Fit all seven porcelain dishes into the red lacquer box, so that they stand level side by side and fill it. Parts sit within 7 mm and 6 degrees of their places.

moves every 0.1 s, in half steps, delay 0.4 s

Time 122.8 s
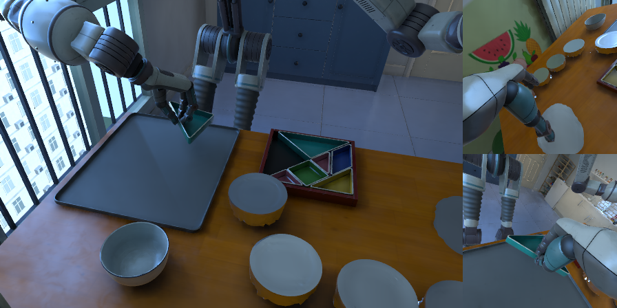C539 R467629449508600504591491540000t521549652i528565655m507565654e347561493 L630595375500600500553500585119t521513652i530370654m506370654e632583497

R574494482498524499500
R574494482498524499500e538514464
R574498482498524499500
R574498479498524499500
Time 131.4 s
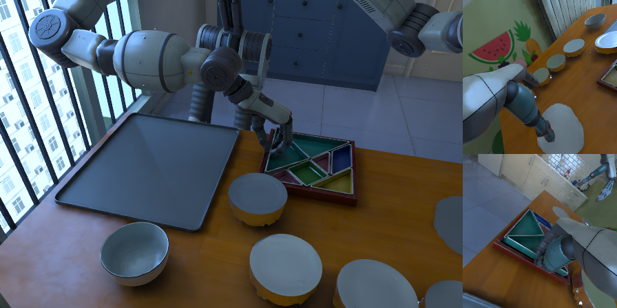C539 R529640432508600498597492477000t522548653i530566655m505566655e390585470 L630595375500600500553500585119t521513652i530370654m506370654e632583497

Rt500499500i500501500m500501500
Rt500498500i500502500m500502500
Rt500494500i500506500m500506499
Rt500492500m500507499
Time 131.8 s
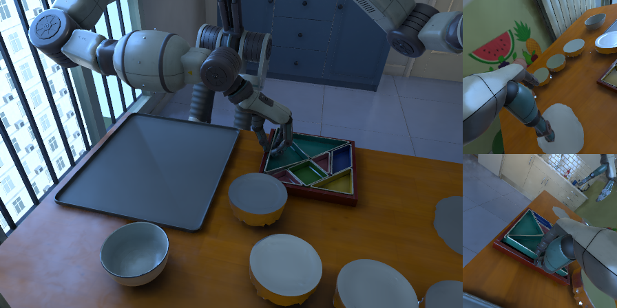C539 R529640432508600498597492477001t522546653i530567655m506567656e390585470 L630595375500600500553500585119t521513652i530370654m506370654e632583497

Rt500492500m500505499
Rt500496501
Rt500501501
R500496500t500504500i499500500
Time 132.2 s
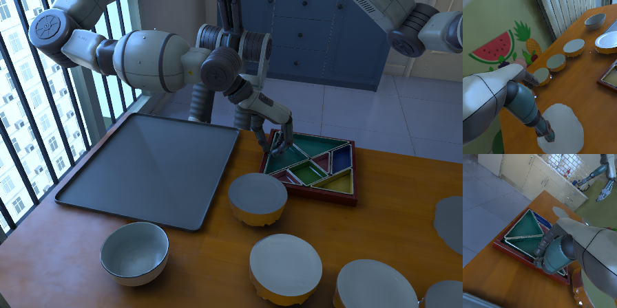C539 R529640432508600498597492477007t522543653i530571655m505571655e390585470 L630595375500600500553500585119t521513652i530370654m506370654e632583497

R500494500
R500492500
R502494501
hold
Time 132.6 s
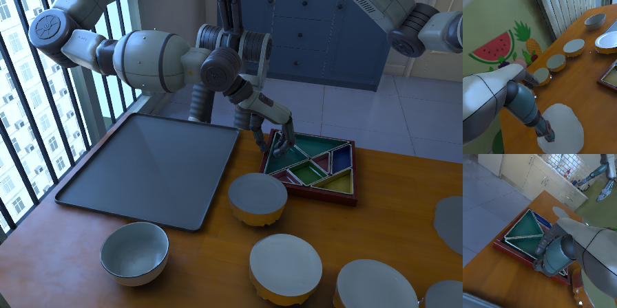C539 R529640432508600498597492477015t522539653i530574655m505575654e390585470 L630595375500600500553500585119t521513652i530370654m506370654e632583497

hold
R498494499t500499500i500502500m500501500
R498484499t500495500i500505500m500505500
R497474500t500492500i500508500m500508500
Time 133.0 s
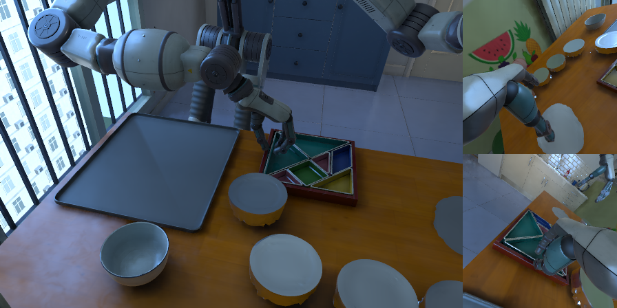C539 R529639432508600498597492477013t522541653i529574655m505575654e390585470 L630595375500600500553500585119t521513652i530370654m506370654e632583497

R496470502t500490500i500510500m500510500
R493466502t500489500i500511500m500511500
R489462501500502500500t500489500i500511500m500511500
R482456500502504501500t500489500i500511500m500511500
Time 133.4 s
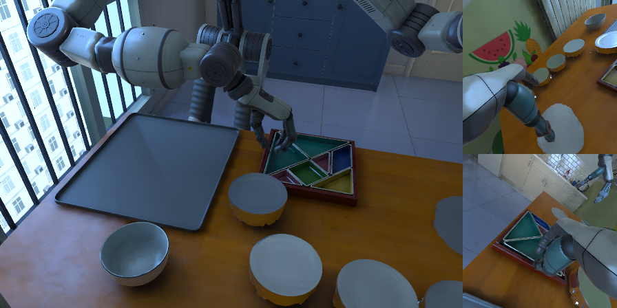C539 R528636432508600497597492477019t522538653i530577655m505578654e390584470 L630595375500600500553500585119t521513652i530370654m506370654e632583497

R476456498502506504500t500488500i500511500m500511500
R472456499500508503500t500488500i500511500m500511500
R466458500500508503500t500488500i500511500m500511500
R459460499503508503500t500489500i500511500m500511500
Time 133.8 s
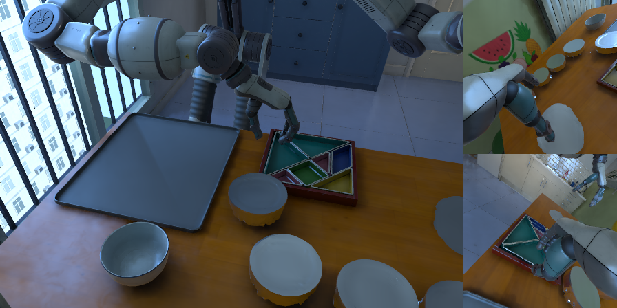C539 R527629432508600497597492476045t522525653i530591655m505592654e388581468 L630595375500600500553500585119t521513652i530370654m506370654e632583497

R454462498503508503500t500489500i500511500m500511500e463470503
R453464496502510504500t500489500i500511500m500511500
R452466498502508504500t500489500i500511500m501510500
R450472499502508504500t500489500i500510500m501510500
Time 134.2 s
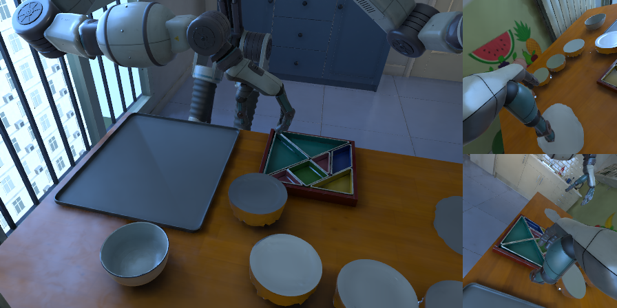C539 R520619432506600497595494471074t521511653i530605655m505606654e383578469 L630595375500600500553500585119t521513652i530370654m506370654e632583497

R452478498502508501500t500489499m500511500
R452478498502508501500t500491499i500507499m500509500
R454480498502508504500i500506499
R456480499502506504500
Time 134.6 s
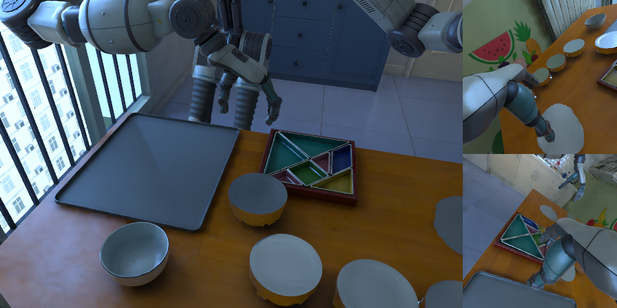C539 R510612431504600498594496465103t521497653i530620655m506619654e375572470 L630595375500600500553500585119t521513652i530370654m506370654e632583497

R459482499502506504500m500501500
R463484500502506501500
R467484501502506501500
R474490499
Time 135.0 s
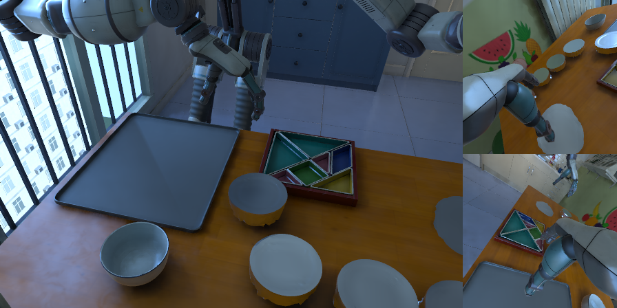C539 R500608431502600499591498459119t521486652i530629654m506630654e367568474 L630595375500600500553500585119t521513652i530370654m506370654e632583497

R483494498500502503500
R490498499
hold
hold
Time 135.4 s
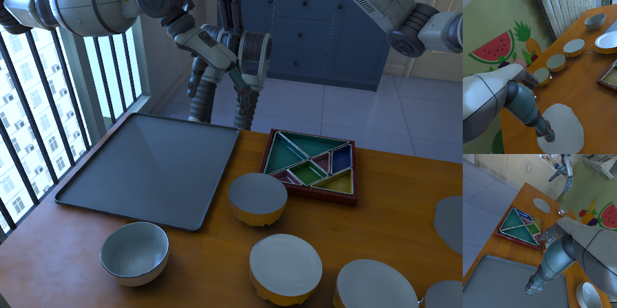C539 R492604431501600500590499456119t521486652i530628654m506630654e361565478 L630595375500600500553500585119t521513652i530370654m506370654e632583497

hold
hold
hold
hold
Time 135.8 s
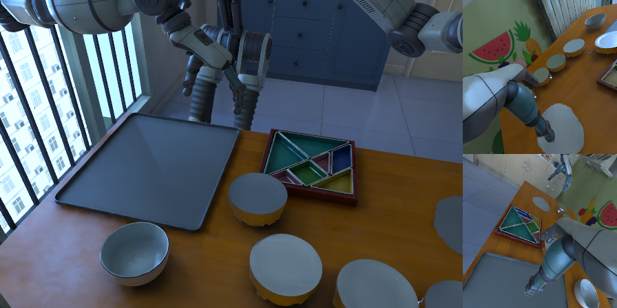C539 R490604431500600500589500455119t521486652i530628654m506630654e359564479 L630595375500600500553500585119t521513652i530370654m506370654e632583497

hold
hold
hold
hold
